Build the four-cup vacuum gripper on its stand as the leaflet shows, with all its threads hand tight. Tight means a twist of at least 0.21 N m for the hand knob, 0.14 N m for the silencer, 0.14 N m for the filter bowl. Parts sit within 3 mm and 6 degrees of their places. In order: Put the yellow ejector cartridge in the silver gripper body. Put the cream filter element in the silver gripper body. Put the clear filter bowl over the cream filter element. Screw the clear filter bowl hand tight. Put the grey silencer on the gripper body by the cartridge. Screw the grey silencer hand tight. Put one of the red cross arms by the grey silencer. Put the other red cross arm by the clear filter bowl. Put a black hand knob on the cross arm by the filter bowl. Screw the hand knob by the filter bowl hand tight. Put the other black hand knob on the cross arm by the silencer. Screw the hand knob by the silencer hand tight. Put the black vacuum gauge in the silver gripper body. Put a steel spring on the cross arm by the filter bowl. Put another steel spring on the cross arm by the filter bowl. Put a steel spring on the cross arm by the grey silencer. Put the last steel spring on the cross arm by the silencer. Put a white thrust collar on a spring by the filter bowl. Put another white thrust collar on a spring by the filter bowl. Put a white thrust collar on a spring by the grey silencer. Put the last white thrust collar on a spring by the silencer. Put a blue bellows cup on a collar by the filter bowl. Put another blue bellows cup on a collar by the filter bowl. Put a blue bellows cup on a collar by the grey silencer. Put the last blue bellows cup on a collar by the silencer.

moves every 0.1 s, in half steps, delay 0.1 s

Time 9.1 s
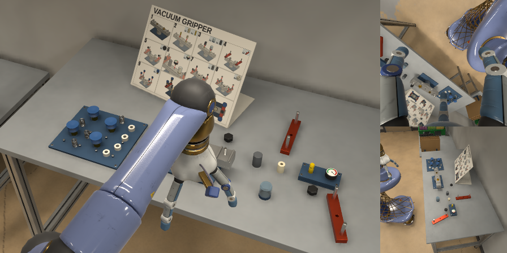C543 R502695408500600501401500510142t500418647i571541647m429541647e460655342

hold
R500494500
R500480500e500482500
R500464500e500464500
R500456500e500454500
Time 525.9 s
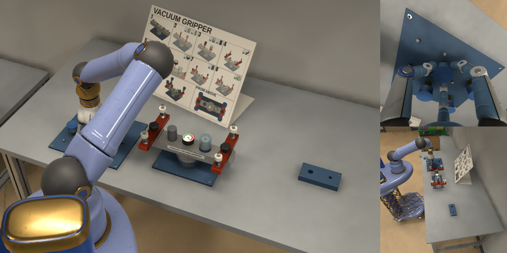C543 R428777534500600500408500539030t500476646i520512646m480511646e480671488

R501470498
R499456498
R502438499
R506422500
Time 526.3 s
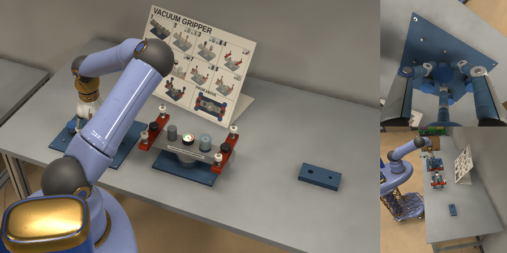C543 R428770534500600501408500539030t500476646i520512646m480511646e481667485

R515412495t500510496i488493494
R526408490t500511496i486492493m513493494
R538410482t500512495i484491492m515492493
R547416477t500513495i484490492m516491492
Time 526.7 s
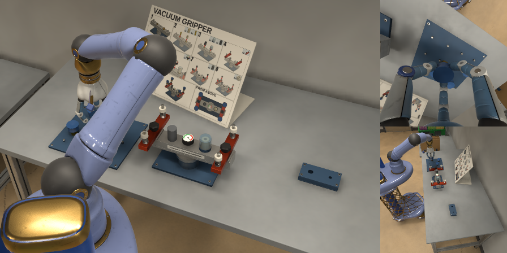C543 R432751532500600501408500539030t500477646i520512646m480511646e482659476

R558426472
R570436468
R579454464
R585472462
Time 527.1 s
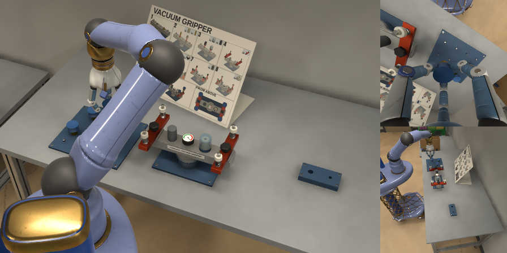C543 R445736526500600501408500539029t500477646i520512646m480511646e487652461

R588484461e535506431
R589490463e534512433
R589498463e529514437
R588502461e525514436
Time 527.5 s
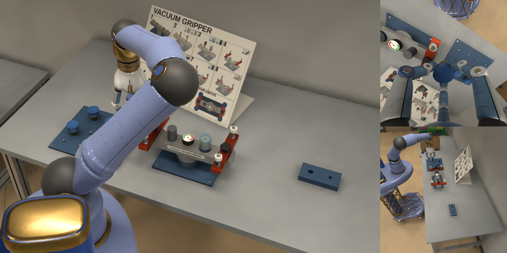C543 R463733518500600501408500539029t500477646i520512646m480511646e494652445

R590504458t500510496i486491493m513493494e523514437
R590502458t500509496i488492494m511494495e519516440
R590502458t500510496i486491493m513493494
R589500456t500512495i485490492m514492493
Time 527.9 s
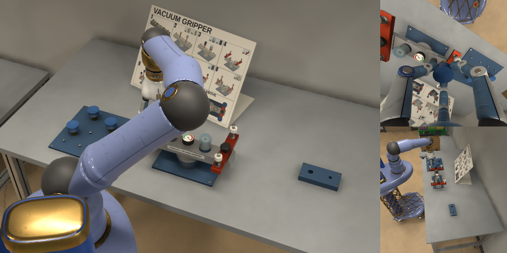C543 R483734509500600501408499539030t500476646i520512646m480511646e499656431

R591500456t500513495i484490492m515492493
R594498457
R592500458
R590502458e509524460
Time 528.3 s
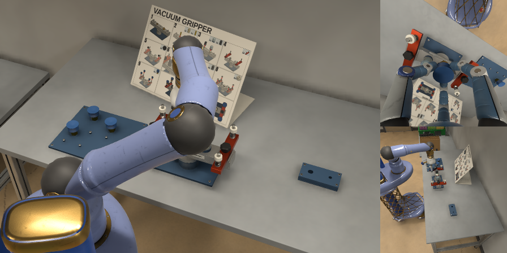C543 R502734500500600501408499539029t500477646i520511646m481511646e501660419

R584504460e510526465
R575508465
R558514472
R542518481
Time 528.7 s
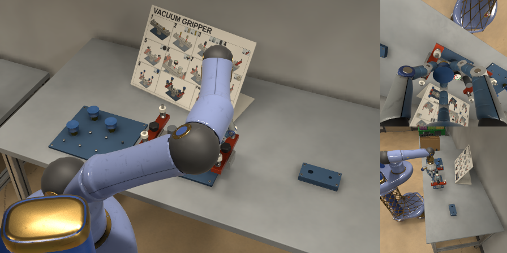C543 R519735492500600501408499539029t500477646i520511646m481512646e504665411

R522518491t500510495i486491493m512493494
R504514499t500508497i489493495m510494496
R496508501
hold
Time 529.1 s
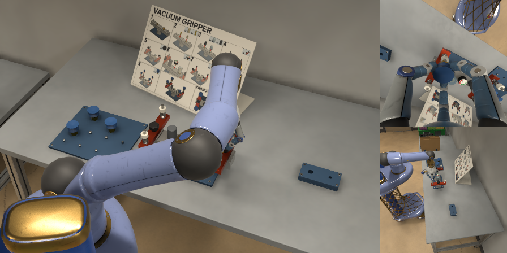C543 R523739490500600501408500539030t500476646i520511646m480511646e505667410

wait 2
R498500501
R496500501
R496502501
hold
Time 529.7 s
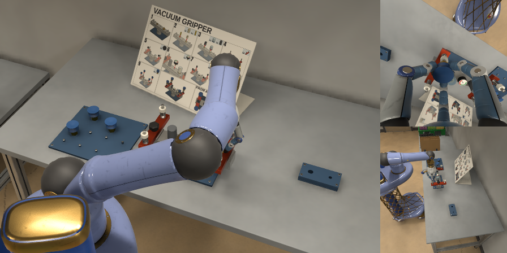C543 R522739490500600500408500539030t500476646i520511646m480511646e505667410

R499504498
R499506498
hold
R498504501
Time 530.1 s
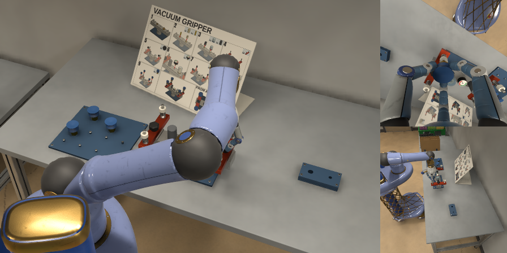C543 R522740490500600500408500539030t500476646i520511646m480511646e505667410

R499504502
R499506502
R500506500
R500506500
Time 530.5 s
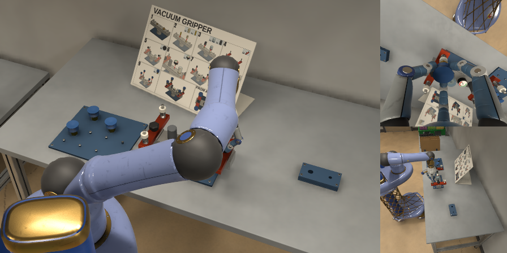C543 R522741490501600500408500539030t500476646i520511646m480511646e505668410

R500504500
R498504501
R498506499
R500506500
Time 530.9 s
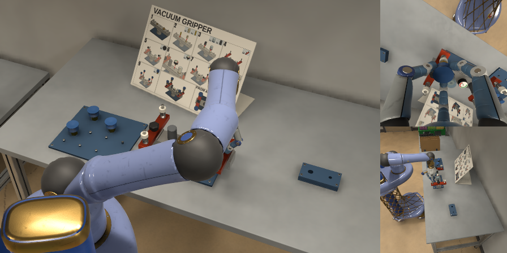C543 R522742490500600500408500539030t500476646i520511646m480511646e505668410

R500504500
R500504500
Rt501511496i487492494m511494495
R500506500t501512495i486491493m513493494
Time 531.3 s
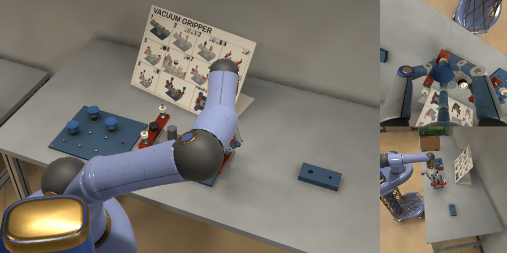C543 R522743490501600501408500539030t500476646i520511646m480511646e505668410

Rt501513494i484490492m514492493
R498506501
hold
R500500500
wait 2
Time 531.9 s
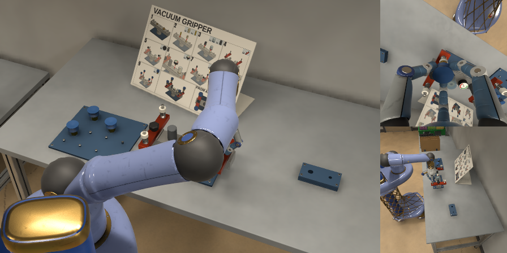C543 R522743490501600500408500539030t500476646i520511646m480511646e505668410

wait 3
Rt501512496i486491493m512494495
R498500501t501509497i489493495m508496497
Rt501511496i488492494m510495496
R498498501t501512495i486491493m512494495
R500498500t501514495i485490493m514493494
R500498500t501514494i485490492
R499496498t501513495i485491493m513493494
R498494499t501510496i488492494m509495496
Rt501511495i487491493m511494495
R500500500t501513495i485490493m513493494
Rt501514494i485490492m515492493
R498498501
